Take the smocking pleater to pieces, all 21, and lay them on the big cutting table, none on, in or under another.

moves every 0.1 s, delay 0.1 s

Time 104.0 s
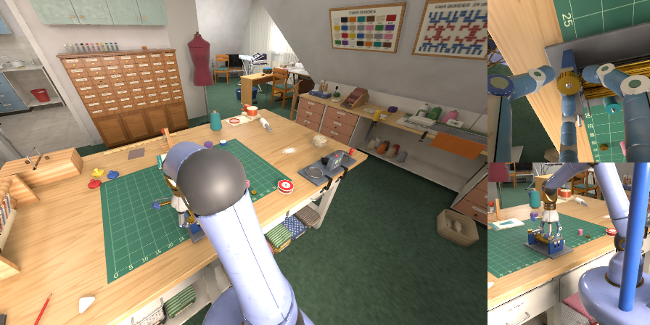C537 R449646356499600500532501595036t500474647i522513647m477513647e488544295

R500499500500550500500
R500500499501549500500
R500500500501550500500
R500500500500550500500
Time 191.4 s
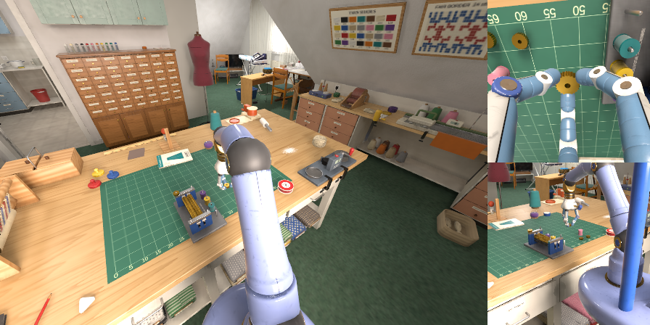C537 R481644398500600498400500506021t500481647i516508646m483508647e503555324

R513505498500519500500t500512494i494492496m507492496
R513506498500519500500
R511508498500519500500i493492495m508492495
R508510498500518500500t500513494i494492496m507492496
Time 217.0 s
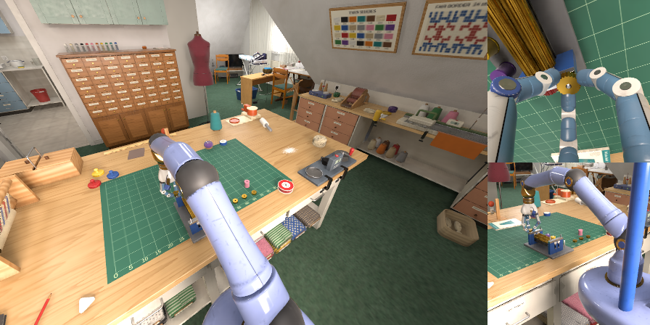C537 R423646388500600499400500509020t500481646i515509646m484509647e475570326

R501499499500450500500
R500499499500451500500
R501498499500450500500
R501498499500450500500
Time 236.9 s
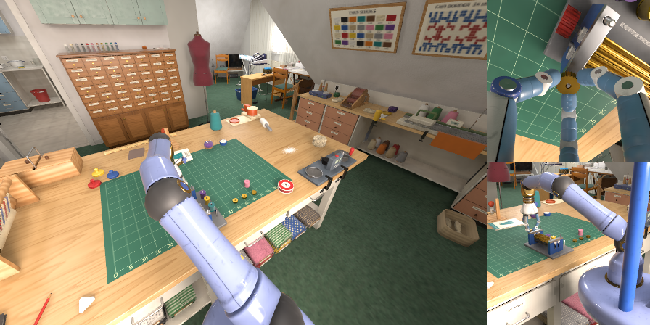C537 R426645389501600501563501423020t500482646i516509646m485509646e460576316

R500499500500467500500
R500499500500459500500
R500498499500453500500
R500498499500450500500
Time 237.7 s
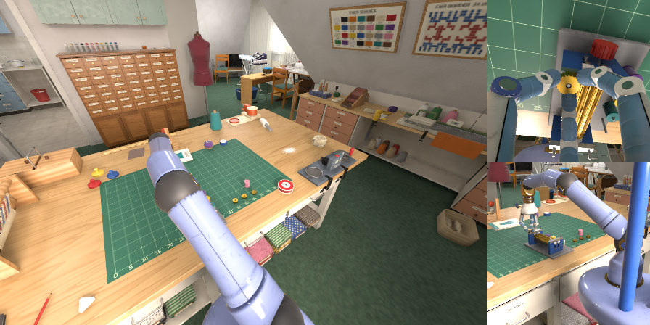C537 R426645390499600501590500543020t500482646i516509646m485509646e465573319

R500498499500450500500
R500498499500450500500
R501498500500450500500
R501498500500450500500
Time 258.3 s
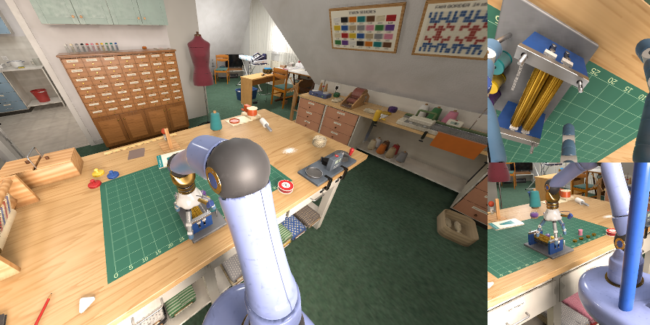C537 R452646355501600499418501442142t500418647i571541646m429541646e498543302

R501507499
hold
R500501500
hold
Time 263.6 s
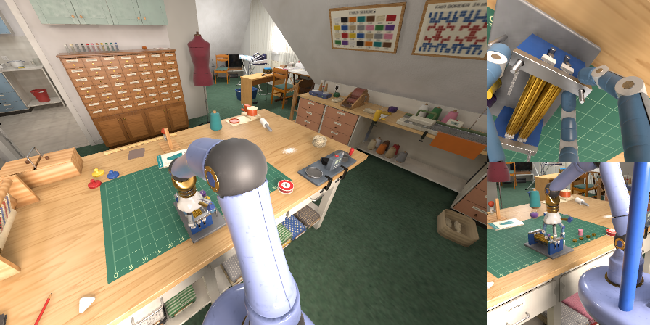C537 R452650355501600499419501442057t500427647i517510647m485509647e497544304

Ri495498500m500500499
Ri495498500m500500499
Rt500514500i496498498m505497497
Rt500518500i492496495m511494495
Rt500521500i488493492m516492492
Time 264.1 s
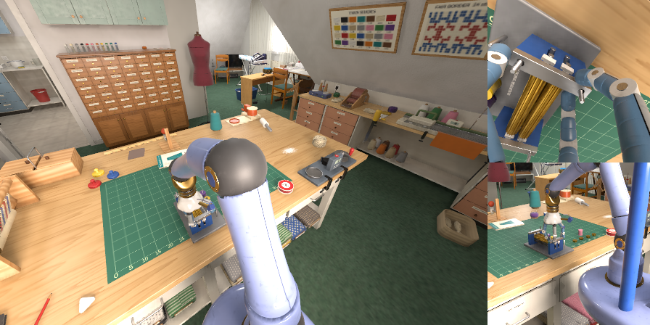C537 R452650355501600499419501442052t500430646i514508647m485508647e497544304

Rt500517501i487493493
Rm515494493
Ri487495494
hold
R499499499
R500499500
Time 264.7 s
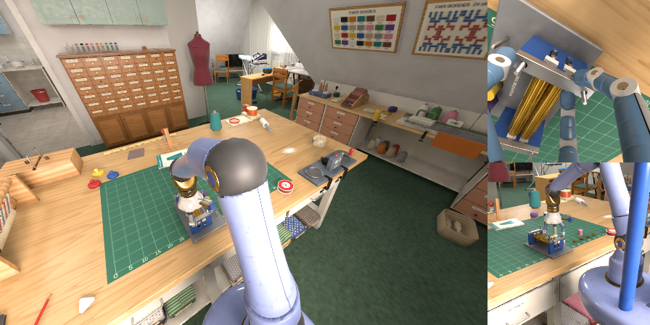C537 R452650356501600499418501442048t500433646i514507646m487506646e497544304

R501499500
Ri487496493m516495492
R500498499
R499497499
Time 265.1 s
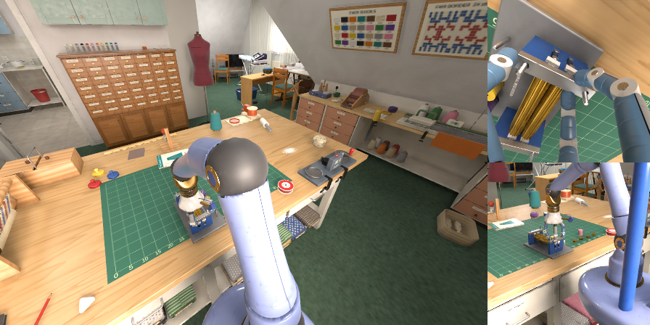C537 R453650356501600499419501442048t500435646i514508646m487507647e498544303

R499497499
R499497499i487496494m516495493
R499496499
R499496499
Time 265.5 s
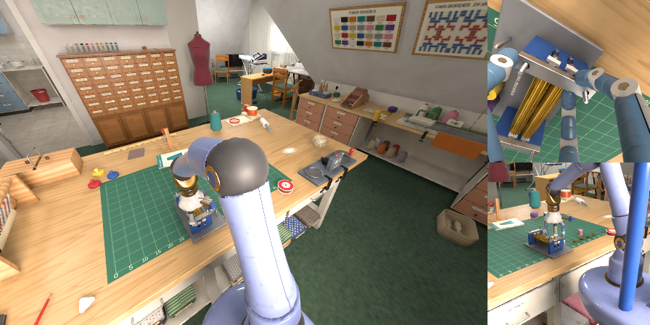C537 R453649356501600499419501442048t500436646i514508646m487508647e498544303

R499497499t500512501i486496493m517495492
R499497499
hold
Rt500511501i486497494m517495491
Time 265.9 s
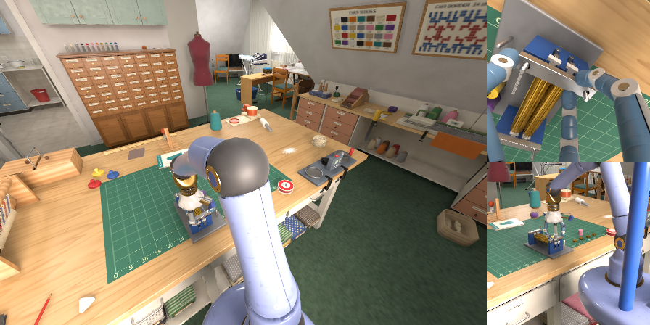C537 R453648356502600500419501442048t500436646i514509646m487508647e498544303

hold
hold
hold
R499498499
R500497499
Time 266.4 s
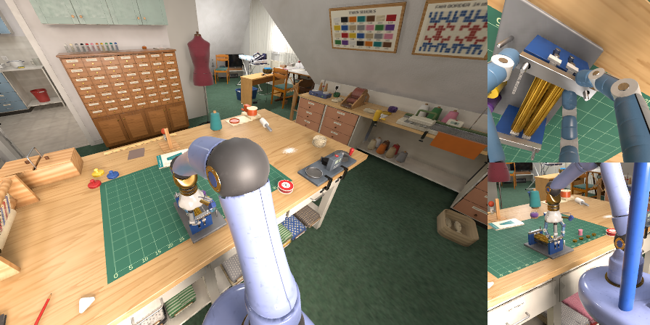C537 R453648356502600499419501442048t500436646i514509647m487508647e498544303

R500497500
R500497500
R500497499t500509501i486497494m517495491
R501497499
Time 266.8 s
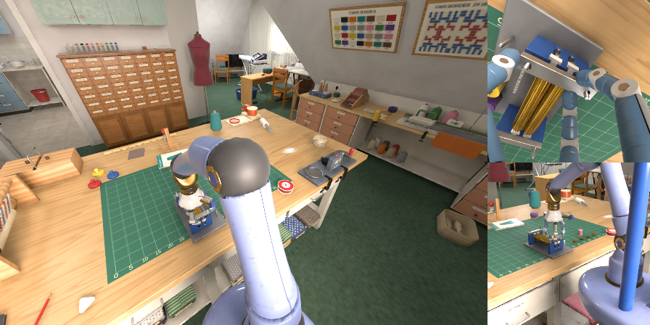C537 R453647356501600499419501442048t500437647i514510647m487509647e498544303

R501497500
hold
hold
hold
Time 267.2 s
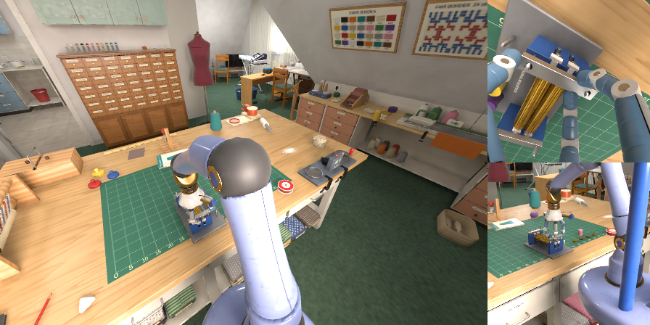C537 R454646356501600499418501442048t500438647i514511647m487510647e499543302

Rt501508500
R500498500t501508500
R500496500
R500495500
R500495500
R500495500
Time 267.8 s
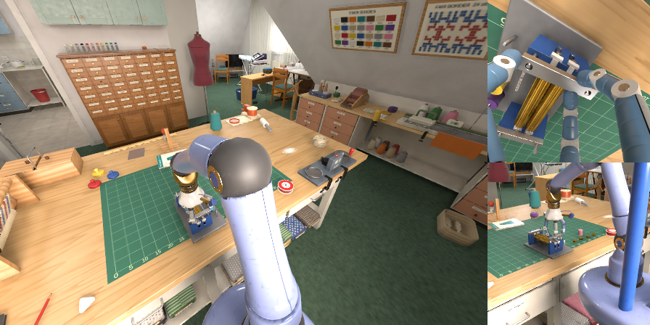C537 R454645357501600499418501442048t500438647i514511647m487510647e499543302

R500495500
R500494499
R501494499
R501494499
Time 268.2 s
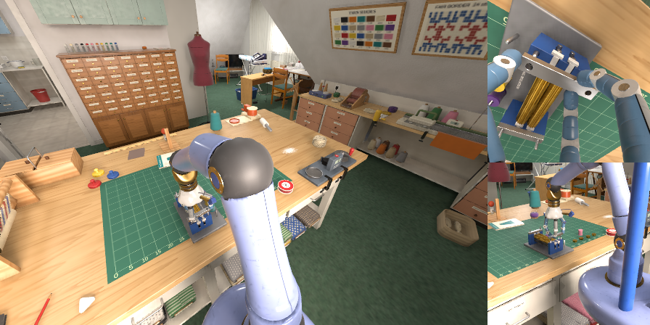C537 R454643356501600500418501442048t500438646i514511647m488510647e500543301

R500493499
R499492500
R499492500
R499492499
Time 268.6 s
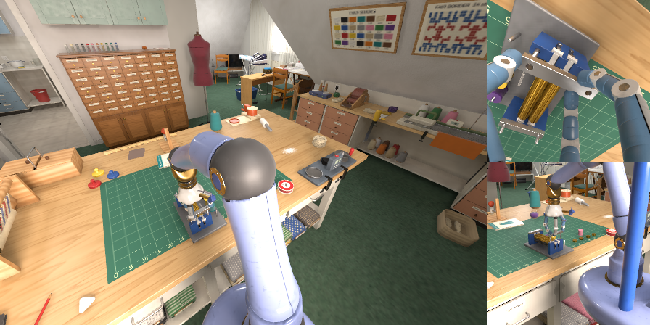C537 R454640356501600499419501442048t500439646i514511647m488511647e500542300

R496494494
R492496488
R489499483
R486500480
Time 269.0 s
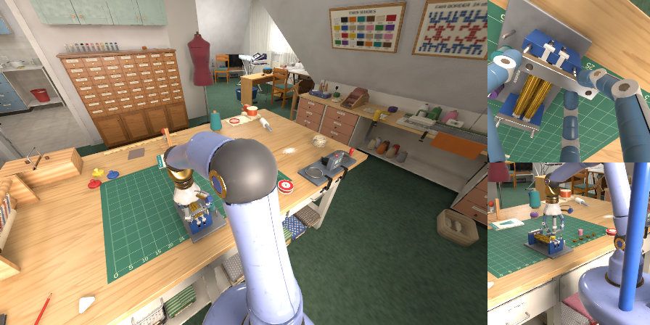C537 R450638352501600500419501442048t500439646i514511647m488511647e500541298

R484501477
R482502475
R481502474
R481503474
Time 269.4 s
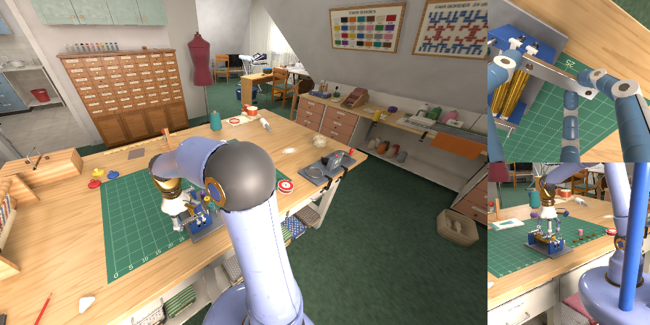C537 R443639341502600500418501442048t500439646i514511647m488511647e499541294

R480503473
R480502473
R482503474
R484507475
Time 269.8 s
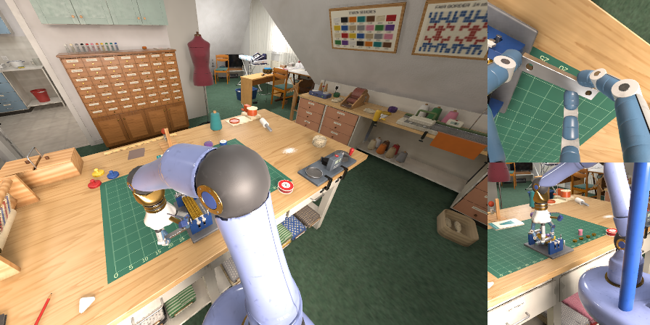C537 R435640330502600500418501442047t500439646i514511647m488511647e496541292

R486515479
R489522486
R494528493e486506505
R498530498
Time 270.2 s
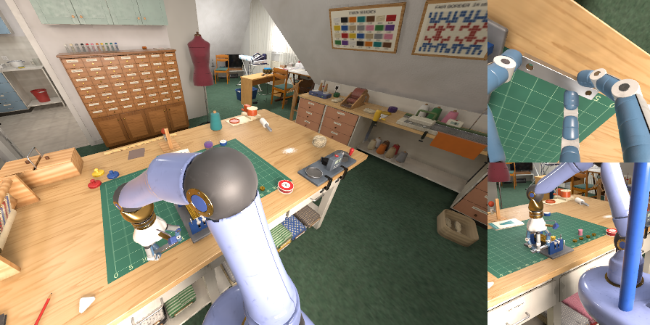C537 R430649324502600499418501442047t500439646i514511647m488511647e491543294

R499531499
R500529500
R500526500
R500522500
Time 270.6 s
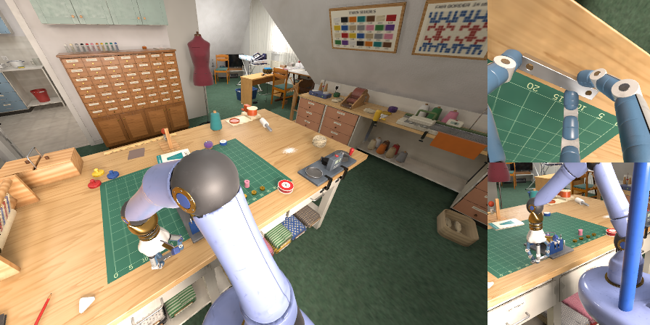C537 R430662323502600499419501442047t500439646i514511647m488511647e485546298

R500517500
R500512500
R501508500
R501504500
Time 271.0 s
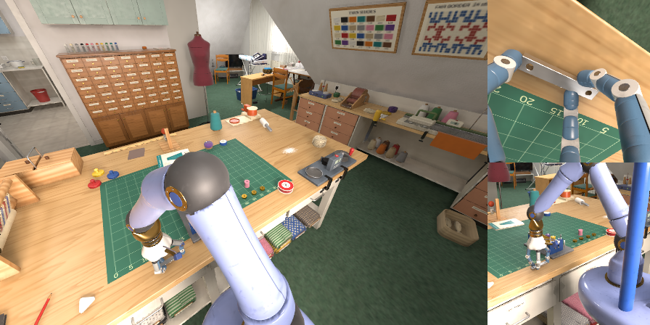C537 R430668323502600499419501442047t500439646i514511647m488511647e483548300

hold
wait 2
Rt501504500i492498496m508496496
Rt500499500i499500500m501500500
R500499501i501500500m499500500
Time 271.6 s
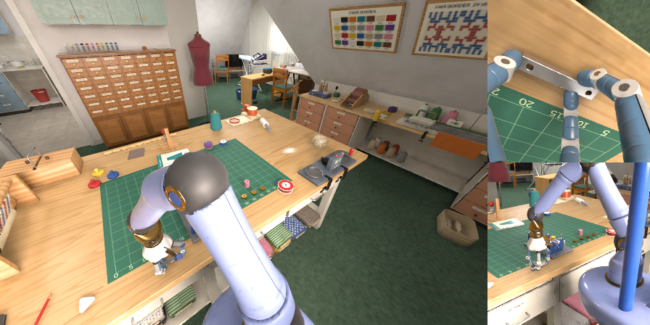C537 R430669323501600499419501442048t500439646i515511647m487511647e482548300

Rt500498500i501501500m499501500
Rt500498500i501501499m499501499
Rt500497500i502502500m498502500
Rt500494500i511506499m488506499
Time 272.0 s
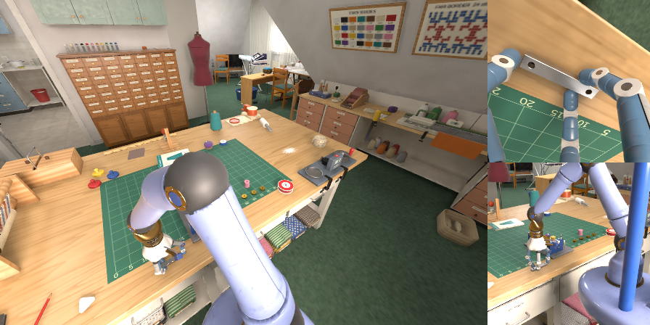C537 R430668324501600499419501442053t500436646i517512647m485512647e482548300

Rt500490500i520510499m480509499
Rt500487500i527513499m472513499
Rt500488500i530515499m469516499
Rt500491500i526514500m472515500
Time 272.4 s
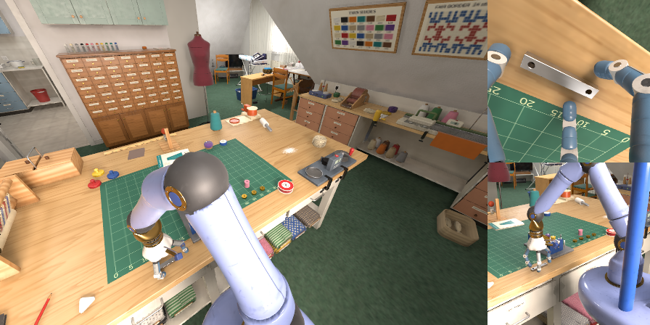C537 R430668324501600499419501442099t500422647i542525647m460524647e482548300

Ri522512499m476513499
Ri519511499m480511499
Ri515508499m485508499
Ri509505500m491505500
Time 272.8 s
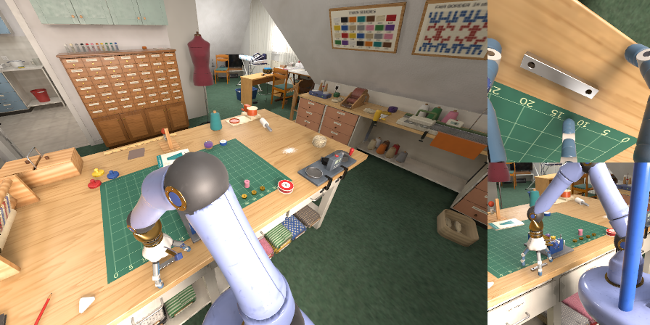C537 R430668324501600499419501442142t500418647i567539646m432539646e482548300

hold
hold
hold
hold
hold
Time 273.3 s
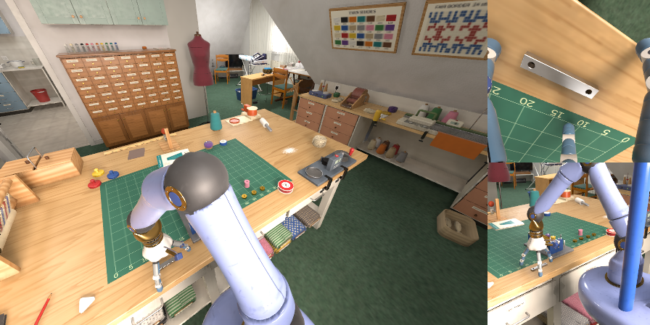C537 R430668324501600499419501442142t500418646i571541647m429541647e482548300

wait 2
R500496500
R500491500
R500486500
R499481500
R499475501
